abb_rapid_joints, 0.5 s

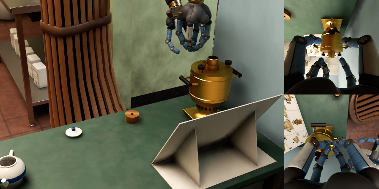R joints -74 49 88 96 -50 -96 -129, 614 -32 320, -1 0 -100, -33 94 0, 14, tips 0 -16 178, 17 1 178, 0 18 178, -17 0 178. L joints 4 -25 -13 121 12 -52 -69, 527 81 268, 66 -32 -68, -14 84 -53, 95, tips 0 57 179, 57 0 178, 0 -57 179, -57 0 179. Torso joints 622. Base. Camera 1418 -1289 908, -56 67 -48, 76 65 3
T_ROB_R: MoveAbsJ [-74.1,49.3,88.1,96.5,-49.7,-96.0,-129.1], vmax, fine, tool0;
T_ROB_R: g_MoveTo 13.7;
T_ROB_R: Set_thumb [0.0,-15.7,178.3];
T_ROB_R: Set_index [16.8,0.6,178.2];
T_ROB_R: Set_middle [-0.2,17.7,178.2];
T_ROB_R: Set_ring [-16.7,0.0,178.3];
T_ROB_L: MoveAbsJ [4.3,-25.4,-12.6,120.9,12.4,-51.5,-68.8], vmax, fine, tool0;
T_ROB_L: g_MoveTo 94.8;
T_ROB_L: Set_thumb [0.0,57.3,178.7];
T_ROB_L: Set_index [57.1,0.1,178.3];
T_ROB_L: Set_middle [-0.1,-57.1,178.6];
T_ROB_L: Set_ring [-57.1,0.0,178.6];
Set_torso [622.4];
Set_base [0.0,0.0,0.0];

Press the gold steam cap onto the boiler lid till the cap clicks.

T_ROB_R: MoveAbsJ [-71.0,50.2,84.6,85.0,-49.7,-90.9,-121.2], vmax, fine, tool0;
T_ROB_R: g_MoveTo 0.0;
T_ROB_R: Set_thumb [0.0,7.7,163.2];
T_ROB_R: Set_index [-16.5,0.4,154.1];
T_ROB_R: Set_middle [-0.1,-16.3,154.2];
T_ROB_R: Set_ring [16.6,0.2,154.1];
T_ROB_L: MoveAbsJ [4.3,-25.4,-12.6,120.9,12.3,-51.4,-68.8], vmax, fine, tool0;
T_ROB_L: Set_thumb [0.0,57.4,178.6];
T_ROB_L: Set_index [57.2,0.1,178.3];
T_ROB_L: Set_middle [-0.1,-57.7,178.5];
T_ROB_L: Set_ring [-57.2,0.0,178.5];
